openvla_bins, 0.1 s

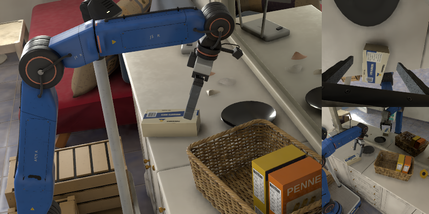R 92 -11 1610, -23 82 52, -17 50 -85, 128. Camera 1718, -12 -87 -48

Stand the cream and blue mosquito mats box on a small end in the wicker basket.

128 131 130 128 128 128 255
